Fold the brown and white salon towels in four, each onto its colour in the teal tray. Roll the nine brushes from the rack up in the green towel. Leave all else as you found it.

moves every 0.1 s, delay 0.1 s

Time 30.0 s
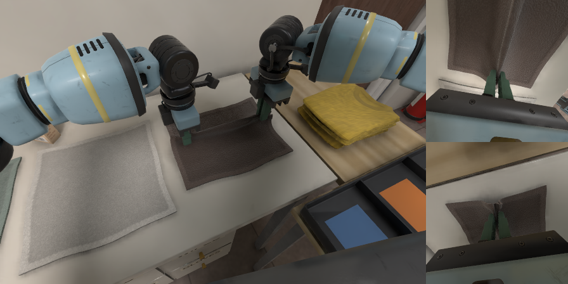C552 R536606357500600500539500408008e595544309 L484606335500600500539500408008e422549289 E488552

R501486500 L500486500
R500486500 L499486500
R500487501 L500487500
R500486501 L500486501
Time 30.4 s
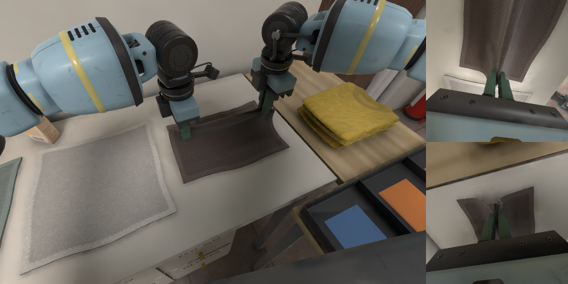C552 R536600357500600500539500408008e595540309 L483600336500600499539499408008e422546289 E488552

R500486500 L500486501
R500486500 L499487500
R500487501 L500487500
R500487501 L500487500
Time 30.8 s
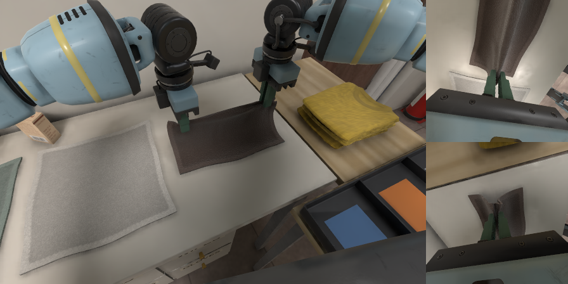C552 R536594357500600500539500408008e595538309 L483594336500600500539499408008e422543289 E488552

R499487501 L500487501
R499487502 L499487502
R499487503 L499487503
R498487503 L498487503
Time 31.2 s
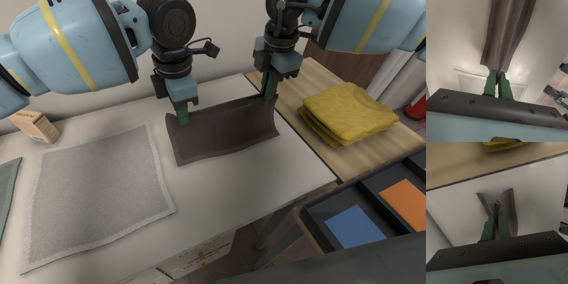C552 R536589358500600500539500408008e595536309 L483589336500600500539499408008e423540289 E488552

R498487504 L498487504
R498487505 L498488505
R498488506 L498488505
R498488506 L497488505
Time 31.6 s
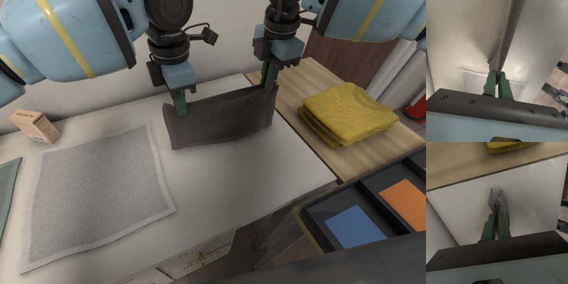C552 R535583360500600500539500408008e593533309 L483583338500600499539499408008e424537289 E488552

R498488506 L497488506e504490500
R497489506 L497488506
R498493504 L498493504
hold
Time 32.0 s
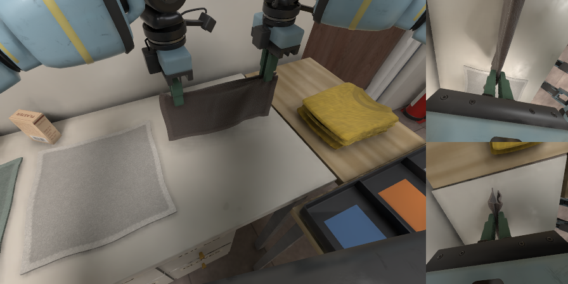C552 R534578363500600500539500408008e589531310 L481578341500600499539499408008e425534289 E488552

hold
L500499500
hold
L500500500
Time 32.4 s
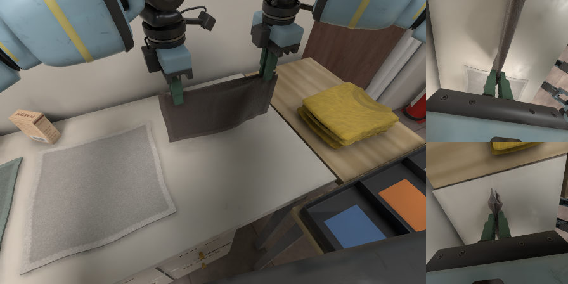C552 R534578363500600500539500408008e589531310 L481578341500600500539499408008e425534289 E488552

hold
hold
hold
hold
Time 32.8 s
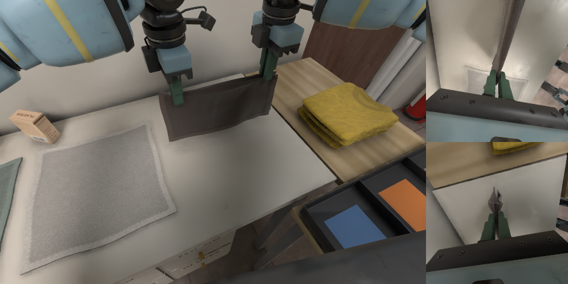C552 R534578363500600500539500408008e589531310 L481578341500600500539499408008e425534289 E488552

hold
hold
hold
hold
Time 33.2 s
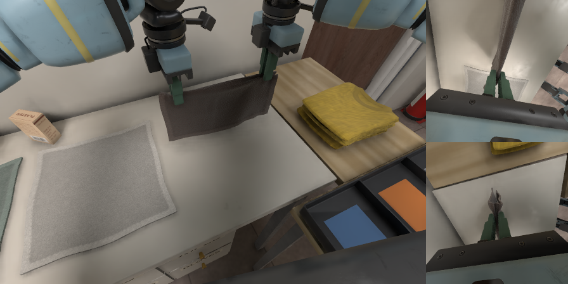C552 R534578363500600500539500408008e589531310 L481578341500600500539499408008e425534289 E488552

hold
hold
hold
hold
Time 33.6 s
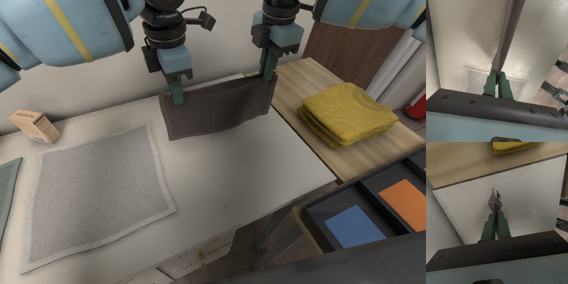C552 R534578363500600500539500408008e589531310 L481578341500600500539499408008e425534289 E488552

hold
R502502496 L502502496501500500500
R504505492501501501500 L503505492502500501500
R505507490502501501500 L504507490502500501500
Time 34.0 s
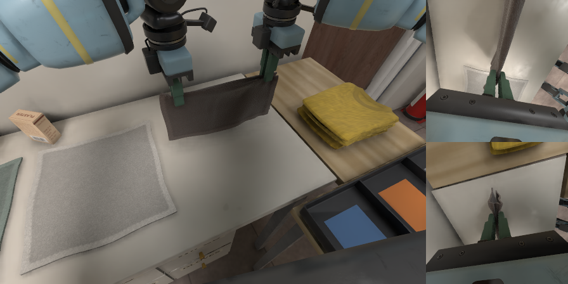C552 R534579362500600500539500408008e590531310 L482579340500600501539500408008e425534289 E488552

R504508489503500501500 L505507489502500501500
R504509489 L504508489502500501500
R505509489502500501500 L504509489502500501500
R505510488503500501500 L505511488503500501500
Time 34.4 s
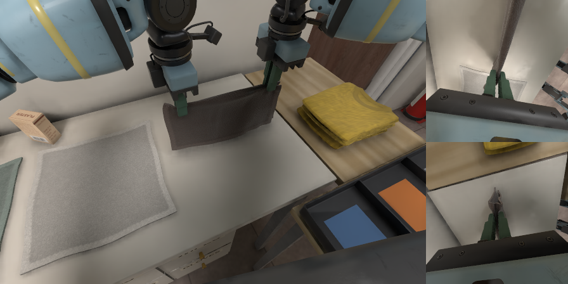C552 R536583357499600504539504408008e596533308 L484582335498600504539504408008e422535289 E488552

R505511487504500502500 L506512488504500502500
R506512487504500502500e519503491 L505512487504500502500
R506513487504500502500e518503490 L506513487504500502500e496501499
R506514486505500502500 L506514486504500502500
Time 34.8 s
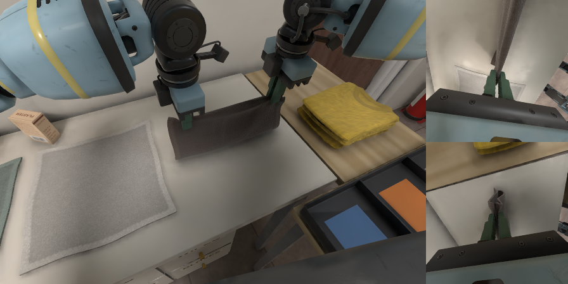C552 R538587351496599510539511408008e604534304 L486587330496599510539511409008e420537288 E488552

R506514486505500502500 L506514486504500502500
R506515486504500502500 L506515486504500502500
R506514487504500502500 L505514487505500502500
R506514487505500502500 L505514487505500502500
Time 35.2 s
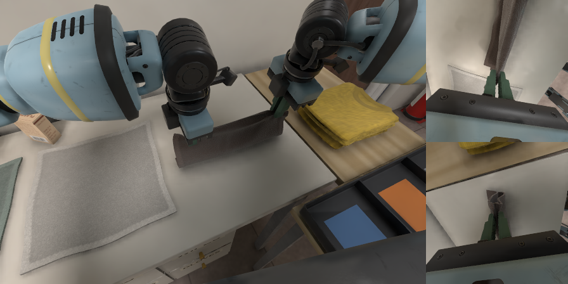C552 R541594345493598517538518409008e611537300 L489594324493598517539518410007e420539288 E488552

R506513488505500502500 L505513487505500502500
R506513488505500503500 L506513487505500502500
R505513488505500503500 L506513488505500502500
R505512488505500502500 L506513488505500502500
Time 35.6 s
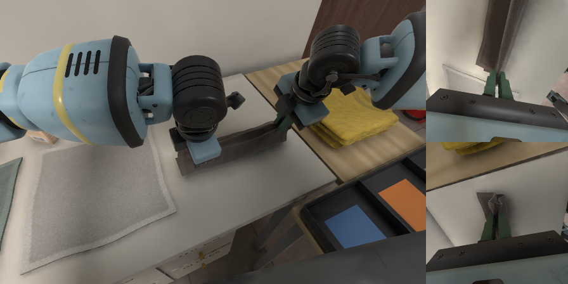C552 R543600340490596524537526411008e618541295 L491600318490596524538526411007e421541289 E488552

R506512487505500502500 L505513487505500503500
R506512487506500502500 L505512487505500503500
R505512488506500502500 L506511488505500502500e509500502
R505511489505500503500 L505510488505500502500
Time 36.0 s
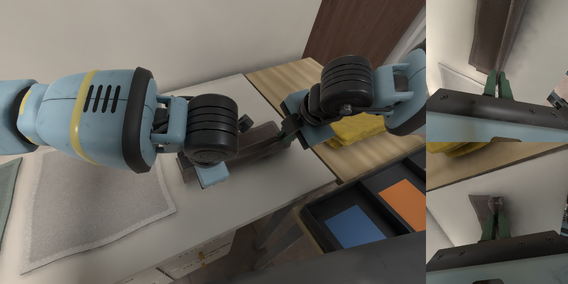C552 R545605334487594532537535414008e623544290 L493605313487594532537535414007e424543289 E488552

R505509489505500503500 L505509489505500502500
R504508489505500502500 L505508489505500502500
R504508489504500502500 L505507489504500502500
R505508490504500502500 L504507490504500502500
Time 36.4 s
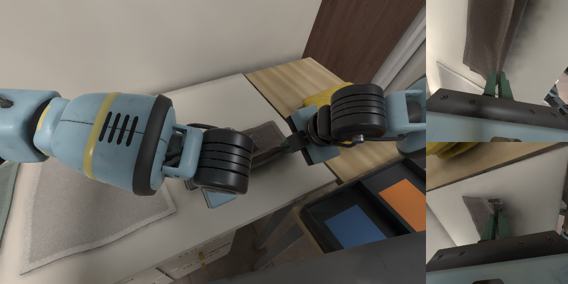C552 R547609329484591539535542417008e628547285 L495609308484591539536542417007e428543290 E488552

R505506491504500501500 L505506490504500502500
R505505490504500501500 L504505490504500502500
R505505490504500502500 L504505490503500502500
R504505491504500502500 L504505491504500502500
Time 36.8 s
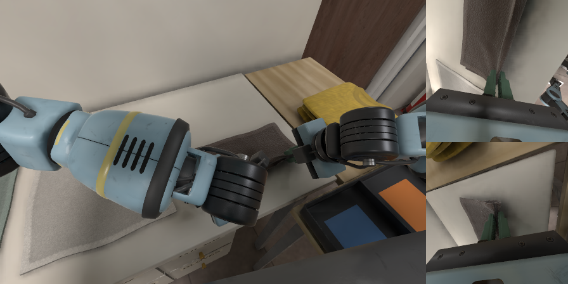C552 R549611325482588544534548419008e632549280 L497611304482588544535548419007e433545291 E488552

R504504492504500502500 L504504492504500501500
L502502494502500501500
hold
L500500500
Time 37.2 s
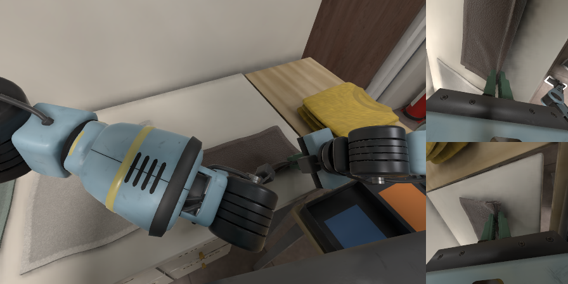C552 R551613322480585548533552421008e634550276 L498612301480585548534552422007e436546291 E488552

hold
hold
R500499499499500499505 L500500499498500499503
R500499499497500498512e497495505 L500500499497500498513
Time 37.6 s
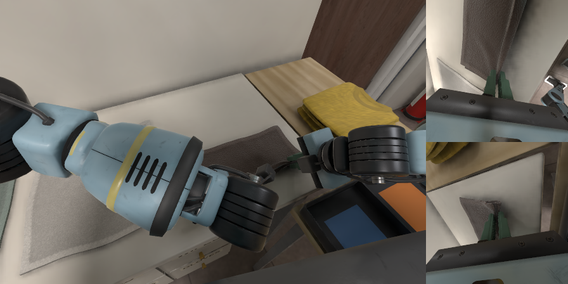C552 R551613322480586548533552421008e634550276 L498612301480586548534552421007e437546291 E488552

R500499499496500498500 L500500499496500498500
R501500499496500498510 L500499499496500498510
R501501499496500498500 L500500499496500499500
R500500499495500498500 L501500499496500498500
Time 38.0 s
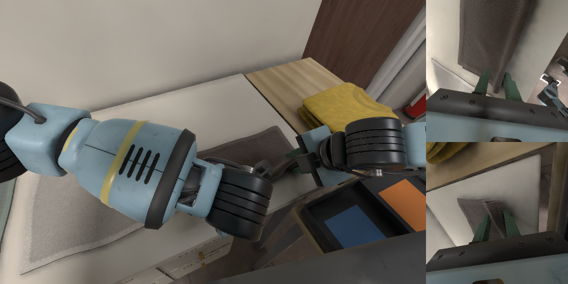C552 R551613322483589543535546418030e633548278 L498612300483589543535546418030e434546291 E488552

R501500497494500498500 L502500498495500497500
R502500496494500498503 L501500496493500497500
R503500494494500497500 L502500494493500497500
R503500493493500497500 L504500492493500497504
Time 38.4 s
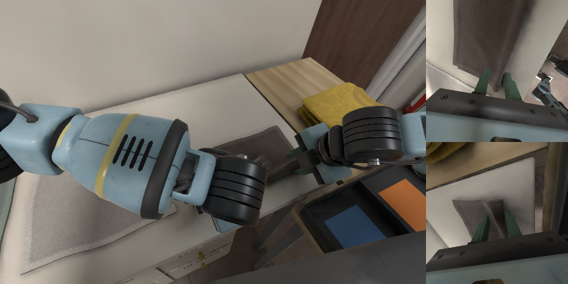C552 R551613321485592535536538415033e632548280 L499613299486593535537537415030e432548291 E488552

R503500492493500497500 L504501492493500497500
R503500491493500497503 L503500492493500497500
R503500492493500497500 L503500492493500497500
R503500493493500497503 L503500493493500497505
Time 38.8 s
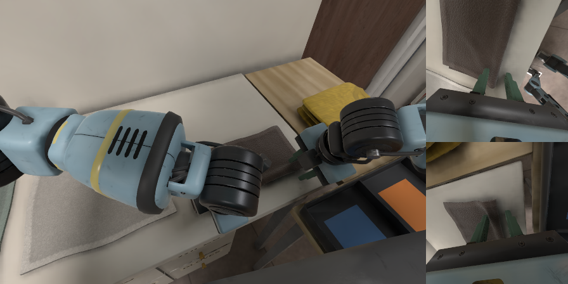C552 R553613317489596525538527411036e631547281 L501612295490596525538527411034e430549290 E488552

R503498494493500497500 L503497494494500498500
R502494495494500497503 L502493495495500498503
R502490496495500498500 L502490496495500498500e497494500
R502486496496500498503 L502487496495500498500
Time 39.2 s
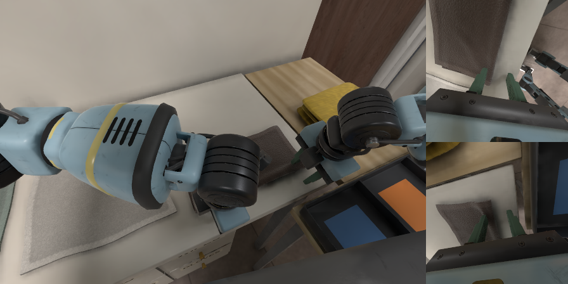C552 R554611314493599516539517409042e630546282 L502611293494598516539517409042e429551290 E488552

R502484497495500498500 L501485497495500498500
R501485498495499498503 L500485498495499498505
R501485500496494498500 L500485500496493498500
R501485502497488498503e499490502 L502485503498486498500
